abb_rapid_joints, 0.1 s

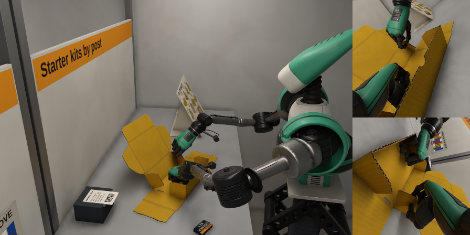R joints 37 38 -39 102 53 -56 -51, 559 -121 59, 54 -12 -84, 21 98 0, 0, tips 17 36 105, 20 52 108, 6 45 63, -10 43 56, -22 42 51. L joints 80 45 -103 102 56 -23 23, 496 34 5, 12 -15 -98, -61 77 -19, 7, tips 17 -17 107, 20 -35 72, 6 -43 74, -10 -40 66, -21 -39 60. Torso joints 298. Base. Camera 190 1163 809, 26 -89 -38, -96 -28 0
T_ROB_R: MoveAbsJ [37.4,38.4,-38.8,101.9,53.2,-55.7,-50.9], vmax, fine, tool0;
T_ROB_R: g_MoveTo 0.0;
T_ROB_R: Set_thumb [16.5,35.6,105.3];
T_ROB_R: Set_index [20.2,51.5,108.1];
T_ROB_R: Set_middle [6.3,45.1,62.6];
T_ROB_R: Set_ring [-10.1,42.6,55.9];
T_ROB_R: Set_little [-21.9,41.6,50.9];
T_ROB_L: MoveAbsJ [79.7,44.7,-103.1,101.7,55.8,-23.1,23.5], vmax, fine, tool0;
T_ROB_L: g_MoveTo 6.9;
T_ROB_L: Set_thumb [17.2,-17.4,106.6];
T_ROB_L: Set_index [19.7,-35.1,71.9];
T_ROB_L: Set_middle [6.2,-43.4,74.3];
T_ROB_L: Set_ring [-10.0,-40.1,66.1];
T_ROB_L: Set_little [-21.5,-39.1,59.6];
Set_torso [297.8];
Set_base [0.0,0.0,0.0];

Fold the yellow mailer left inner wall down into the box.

T_ROB_R: MoveAbsJ [34.3,39.3,-39.5,103.9,50.0,-52.5,-50.5], vmax, fine, tool0;
T_ROB_R: Set_thumb [20.0,45.0,101.3];
T_ROB_R: Set_index [21.0,42.4,101.8];
T_ROB_R: Set_middle [6.3,44.9,62.3];
T_ROB_R: Set_ring [-10.6,42.0,56.3];
T_ROB_R: Set_little [-21.4,41.3,51.4];
T_ROB_L: MoveAbsJ [78.8,44.3,-103.6,100.1,56.0,-21.2,22.7], vmax, fine, tool0;
T_ROB_L: g_MoveTo 8.0;
T_ROB_L: Set_thumb [15.9,-16.4,107.5];
T_ROB_L: Set_index [19.7,-35.4,72.6];
T_ROB_L: Set_middle [6.3,-43.5,74.2];
T_ROB_L: Set_ring [-10.4,-40.2,66.4];
T_ROB_L: Set_little [-21.2,-39.1,59.7];
Set_torso [296.9];
Set_base [-0.2,-0.1,0.0];
